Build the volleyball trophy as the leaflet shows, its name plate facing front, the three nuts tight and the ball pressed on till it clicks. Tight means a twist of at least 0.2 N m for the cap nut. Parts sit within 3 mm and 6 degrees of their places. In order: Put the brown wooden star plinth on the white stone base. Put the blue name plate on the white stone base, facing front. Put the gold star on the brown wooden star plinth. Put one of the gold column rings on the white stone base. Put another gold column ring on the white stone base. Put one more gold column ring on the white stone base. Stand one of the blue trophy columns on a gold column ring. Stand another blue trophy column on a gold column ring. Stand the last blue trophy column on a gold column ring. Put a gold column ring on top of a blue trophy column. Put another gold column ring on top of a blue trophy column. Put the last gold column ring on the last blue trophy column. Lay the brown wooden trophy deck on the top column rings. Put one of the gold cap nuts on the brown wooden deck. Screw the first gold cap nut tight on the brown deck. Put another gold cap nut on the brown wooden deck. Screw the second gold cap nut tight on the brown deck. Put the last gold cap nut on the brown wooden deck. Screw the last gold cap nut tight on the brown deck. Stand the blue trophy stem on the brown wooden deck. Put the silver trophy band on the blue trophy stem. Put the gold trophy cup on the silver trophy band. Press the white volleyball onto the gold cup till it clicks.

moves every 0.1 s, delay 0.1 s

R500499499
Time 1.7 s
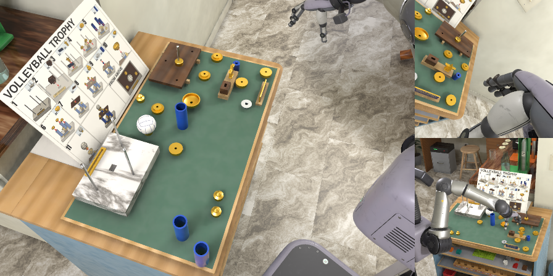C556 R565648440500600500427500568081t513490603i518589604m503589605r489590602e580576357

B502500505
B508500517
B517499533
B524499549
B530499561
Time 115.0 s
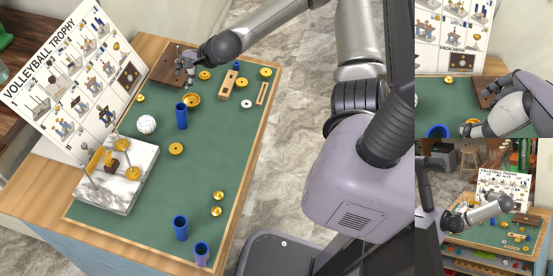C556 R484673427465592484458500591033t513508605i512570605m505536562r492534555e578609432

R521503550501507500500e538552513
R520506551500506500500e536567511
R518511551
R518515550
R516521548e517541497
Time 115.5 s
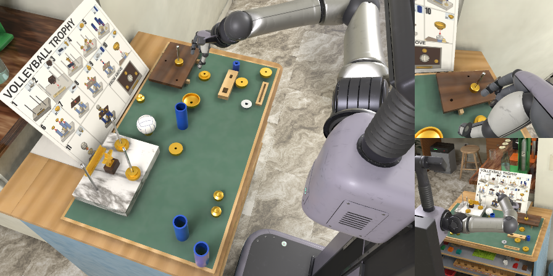C556 R492676447465592486464500593033t513508605i512570605m505536562r492534555e591629435

R514527543
R510533532
R506536518
R503534507
R501529501e494492502
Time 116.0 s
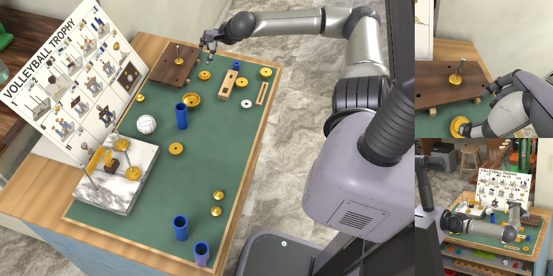C556 R497691462465593486465500593033t513508605i512570605m505536562r492534555e595639434

R500521499
R499513499e494494502
R499506499
hold
R500500499
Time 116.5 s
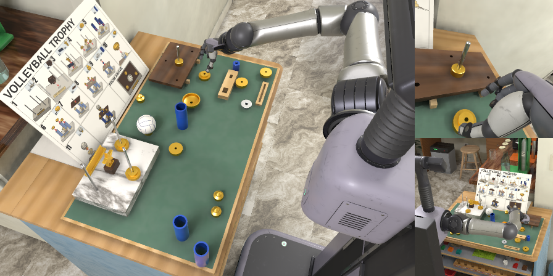C556 R497697462465593487465500594033t513508605i512570605m505536562r492534555e593637435

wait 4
R499499500
hold
hold
hold
R500501499
R501503498
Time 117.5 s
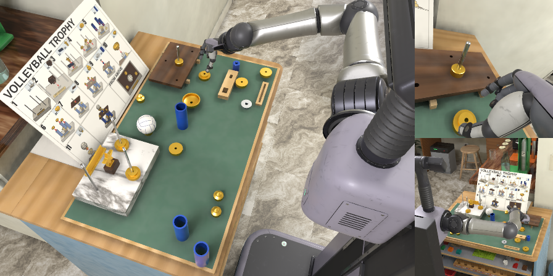C556 R497697462465593487465500594033t513508605i512570605m505536562r492534555e593636435

R501507498
R501510498
R502513498e496496501
R502516498
R502517499e493496501
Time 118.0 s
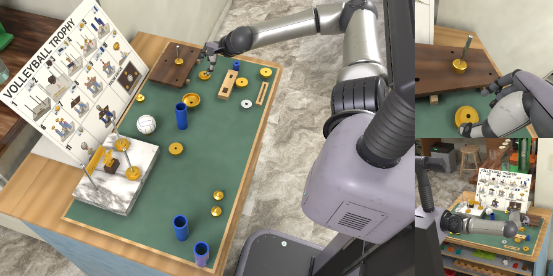C556 R498701462465593487465500594033t513508605i512570605m505536562r492534555e591634435

R501518499
R501516499
R499513499
R500509499
R500506499
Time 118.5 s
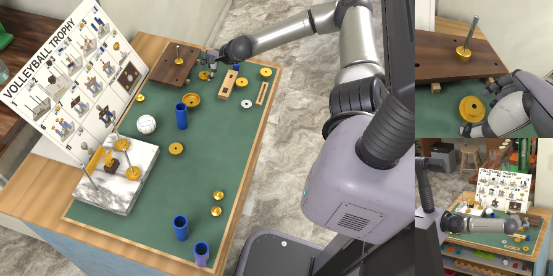C556 R498708462465593487465500594033t513508605i512570605m505536562r492534555e588632436

hold
hold
hold
Rt499504500i500496500
Rt499505500
Ri501496500
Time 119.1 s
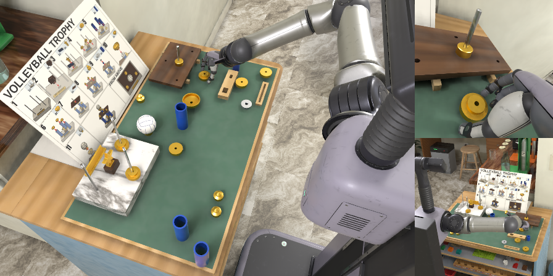C556 R498710462465593487465500594029t513510605i512568605m505536562r492534555e587632436

Rt500504500i500495500
Rt500504500i500495500
Rt500504500i500494500
Rt500504500i500494500
Rt500502499i500497499
Rt501507499i501493499m500500498r500500498
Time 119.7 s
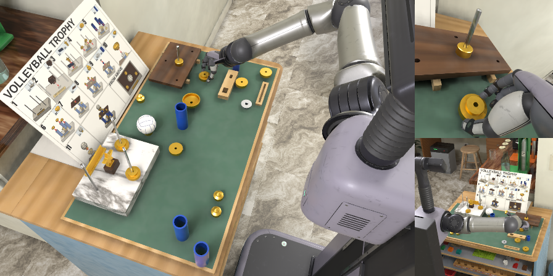C556 R498710462465593487465500594022t512514605i512562606m505536562r492534555e587632436

Rt501509498i502492498m500500497
Ri501491499r500500497
Rt501510499m500500497
Ri501491498m500500497r500500498
Ri501490498r500500498
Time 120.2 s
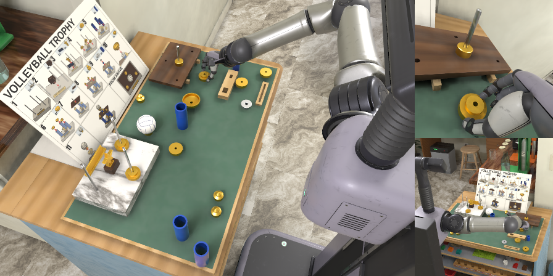C556 R498710462465593487465500594021t513515604i512561606m505536559r492534552e587632436

Rm500500497r500500498
Rt500510498r500500498
Rt500511498m500500497r500500498
Rr500500498
Rt501511498i502489498m500501498r500501498
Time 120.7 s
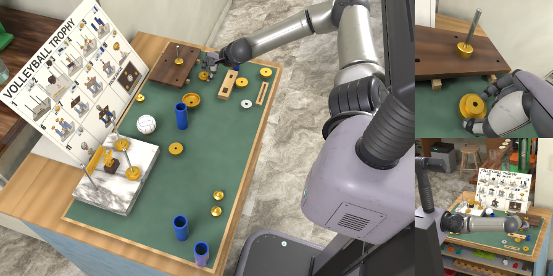C556 R498710462465593487465500594020t512516604i512561605m506537554r492534549e587632436

hold
hold
R500497499t501512498i501488497r500501499
R500493499
R500487499
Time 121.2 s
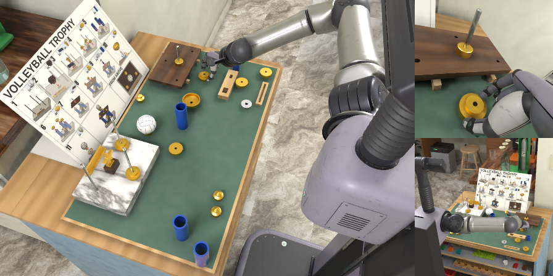C556 R498709462465593487465500594021t512516604i513561605m505537553r492535547e587632436

R500482499
R499477499t502513497i502488497
R499472499
R500466498t501514497i501487497e520532494
R500461497i501487497
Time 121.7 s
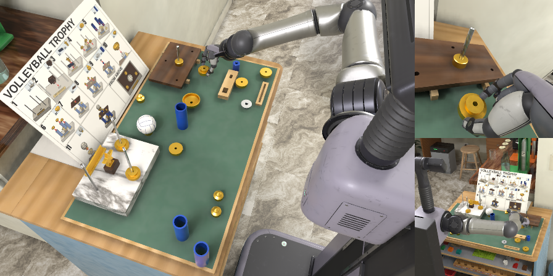C556 R498700462465593487465500594020t513516604i513560605m505537553r492536547e595640435

R500457496i502486497
R498456493
R492459484500498500500
R486465474500496500500
R481472465500495500500e487473505
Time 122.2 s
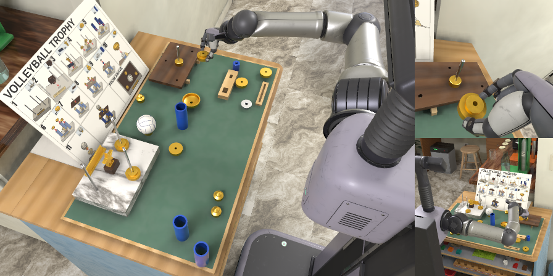C556 R497682459465593486464500593020t513516604i513560605m505537553r492536547e596641434

R479478461500494500500
R479480459500494500500e482468503
R479481459500494500500
R479481458500494500500
R479481458500493500500e477468498
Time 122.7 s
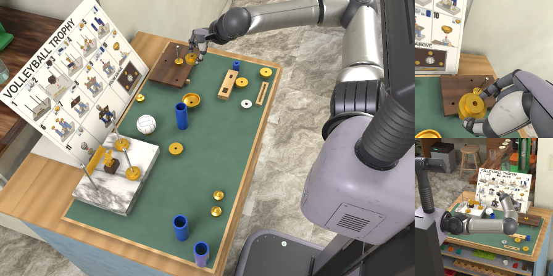C556 R488673442466593484456500590020t513516604i513560605m505537553r492536547e588626435

R480481458500493500500
R480481459500494500500
R480481458500494500500
R479481458500494500500
R478482458500493500500
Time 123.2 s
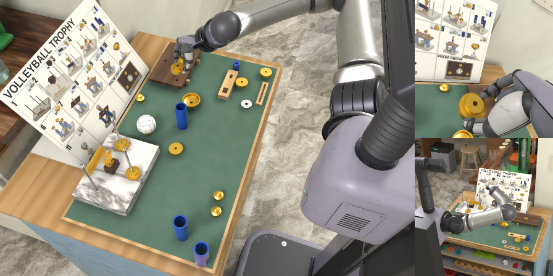C556 R479665424468593481448499585020t513516604i513560605m505537553r492536547e576612432

R477483458500492500500
R475487459499492500500
R473492460499491500500
R471496460499490500500
R470498461500489500500
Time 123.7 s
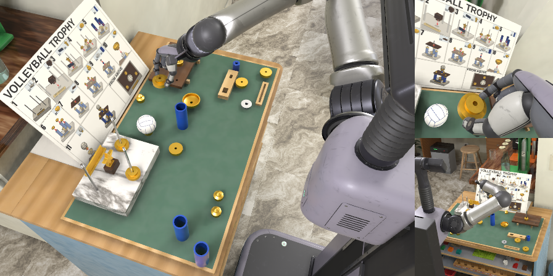C556 R468659406471593477438500578020t513516604i513560605m505537553r492536547e562602426

R469499461500489501500
R470500461500489501500
R470500461500488501500
R469500461500488500500
R469500461500489500500e466501482
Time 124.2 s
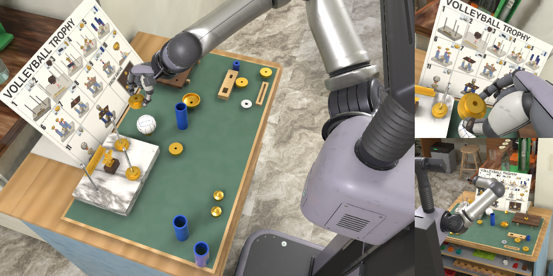C556 R456659391474593472427500568020t513516604i513560605m505537553r492536547e550599419

R469499460500489500500
R469499460500489501500
R470499460500489501500t502514498
R470499460500489501500
R470499460500489500500e471512477
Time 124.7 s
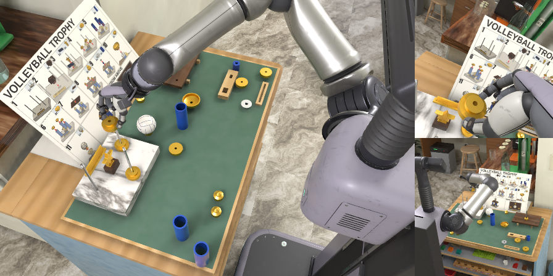C556 R441659373480593468415500553020t513516604i513560605m505537553r492536547e533600408

R471500463500490500500
R473503467500491500500
R478506472500492501500
R482509476500494501500
R489512484
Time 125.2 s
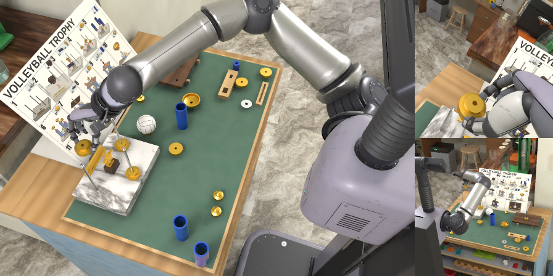C556 R429661358485593466409500540020t514516605i513560605m505537553r492536547e522606398

R494514492
R499512497500499501500
R501508499
R501504499
hold
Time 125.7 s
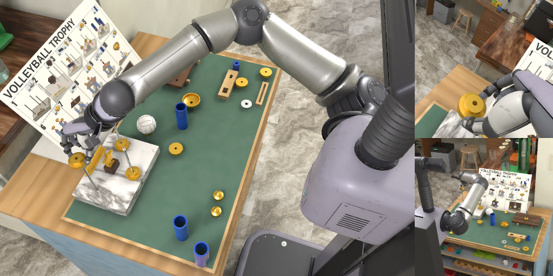C556 R427666355485593465408500538020t514516605i513560605m505537553r492536547e520608397

hold
hold
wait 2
R502499499
hold
hold
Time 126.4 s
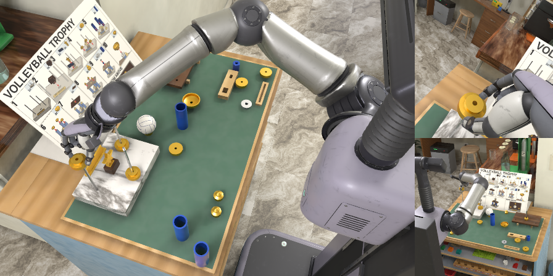C556 R427666355485593465408500538020t514516605i513560605m505537553r492536547e520608397

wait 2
R502499500
R503500500
R503501500
R502502500
R501503499
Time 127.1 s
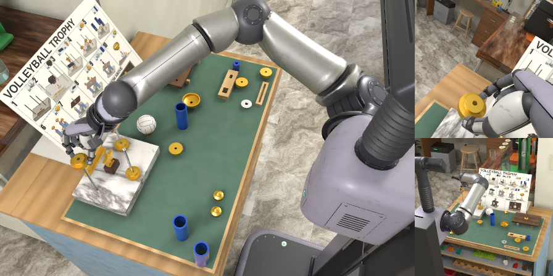C556 R428667355485593465408499538020t514516605i513560605m505537553r492536547e520608397

R501503499
R501503499
R501503499
R501503499e499505502
R501504499
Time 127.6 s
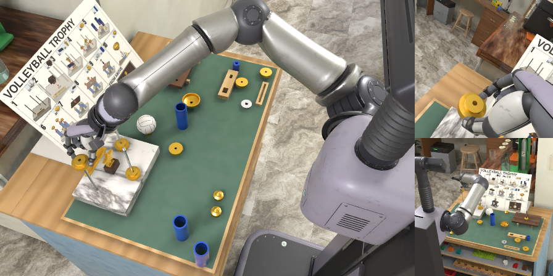C556 R428668356485593465408499538020t514516605i513560605m505537553r492536547e520609397

R501505499
R501505500
R501506499500501500500t500514497
R501506499500502500500
R501507499500506500500
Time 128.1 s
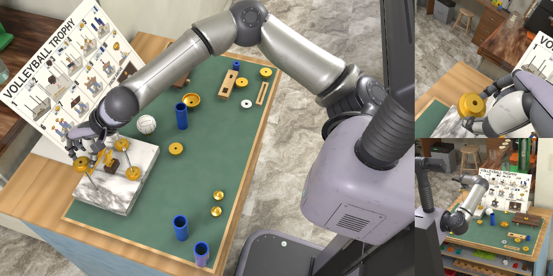C556 R428671356485593465408500538020t514517605i513560605m505537553r492536547e520610398

R501506500500510500500
R502506499500513500500
R502505499500514500500
R503506498500514500500
R502507498500514500500
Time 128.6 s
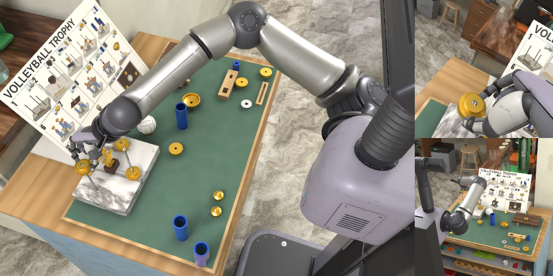C556 R428674356481593468414500551019t513517605i513560605m505537553r492536547e518608394

R502507498501514500500
R502506498501514500500
R502506498500514500500
R502506498500514500500e495503490
R502506498500514500500
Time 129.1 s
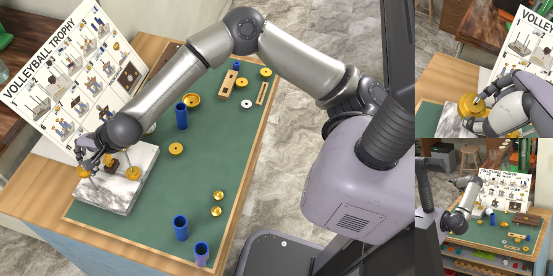C556 R428677355474593473428500570019t513517605i513560605m505537553r492536547e516608387

R502506498500514500500
R502506498500514500500
R502507498500514500500
R502507498501514500500
R501507498501514500500
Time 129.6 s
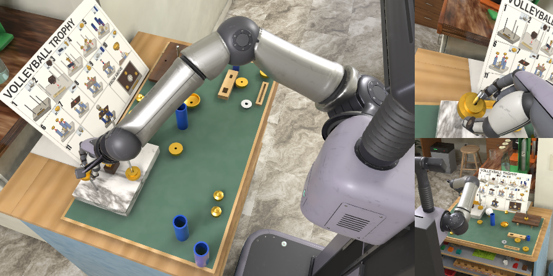C556 R429680355469593479445500583019t513517605i513560605m505537553r492536547e513610382

R501506498500514500500
R501506498500514500500
R501506498500514500500
R502506499500514500500
R501506499500514501500
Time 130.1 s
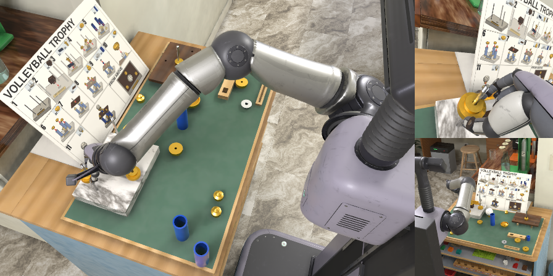C556 R429683354465593486464500593019t513517605i513560605m505537553r492536547e511613375

R502506498500513500500e495513489
R501507498501510500500
R501506499
R501506500
R501506499
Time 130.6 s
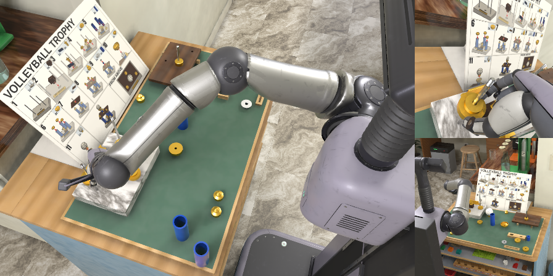C556 R429687354464593492478500598019t513517605i513560605m505537553r492536547e509617372

R501506499
R500507499
R500506500
R501506499
R501506499
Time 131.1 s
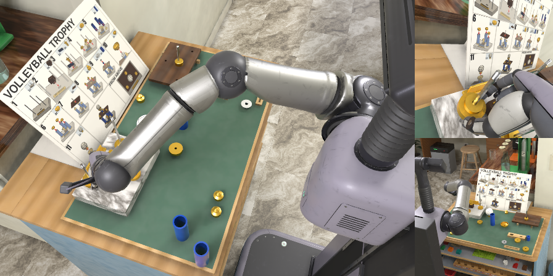C556 R429690354463593492478499598019t513517605i513560605m505537553r492536547e509619371

R502506499
R501506500
R501506500
R501507500
R501507499
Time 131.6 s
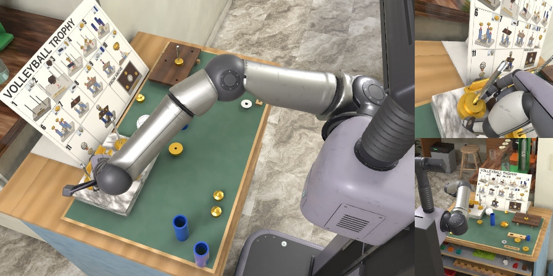C556 R429693354463593492478499598019t513517605i513560605m505537553r492536547e508621370

R501506499
R500506499
R500506500
R500507500
R501506500
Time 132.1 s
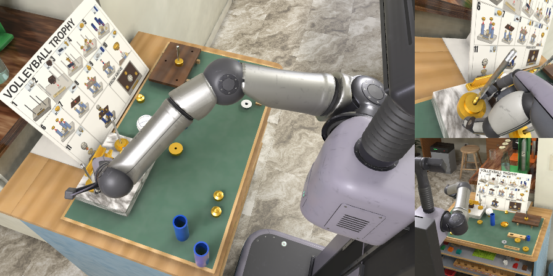C556 R429696354463593492478499598019t513517605i513560605m505537553r492536547e508623370

R501506499
R501506499
R501507499
R501506500
R501506500
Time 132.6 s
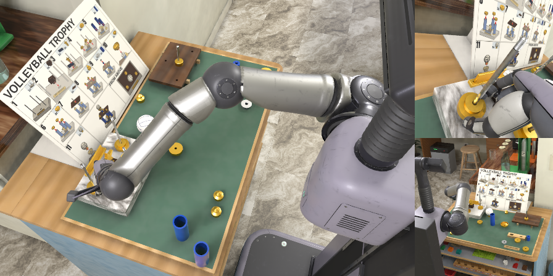C556 R429699354464593492478499598019t513517605i513560605m505537553r492536547e507625369

R501504500
R501503499
hold
hold
R501499500
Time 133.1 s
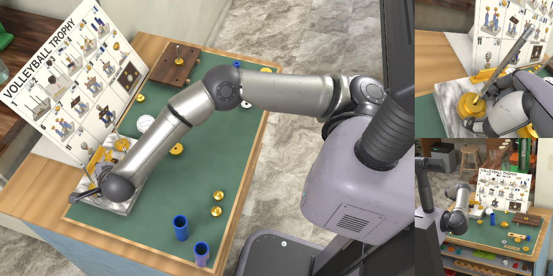C556 R429701354463593492478499598019t513517605i513560605m505537553r492536547e507625369

hold
hold
Rt501510498i501490498
Rt500503499i500496499
Rt500499500i500501500
Rt500498500i500502500
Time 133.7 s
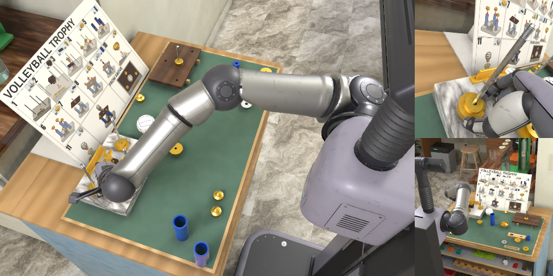C556 R429701354463593492478499598020t513516604i513560605m505537553r492536547e507625369

Rt500497500i500503500
Rt500496500i500504500
Rt500495500i500506500m500499504r500499504
Rm500499506r500498505
Rt500498500m500499506r500498505
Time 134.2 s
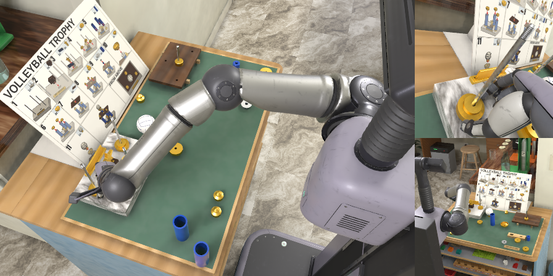C556 R429701354463593492478499598028t513511605i513567605m506537555r492535549e507625369

Rm500500505r500499505
Rm500500504
hold
hold
hold
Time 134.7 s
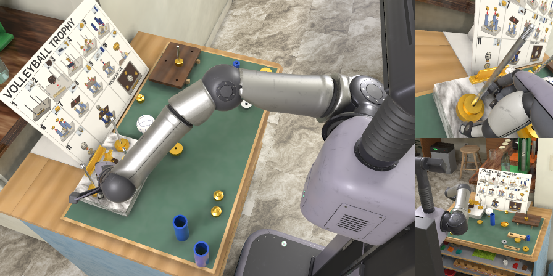C556 R429701354463593492478499598030t513510604i513568605m505536562r492533555e507625369

R502496498r500500501
R503491497
R504483494e502490503
R506476492
R509469487500499499500
R513465482500497497500
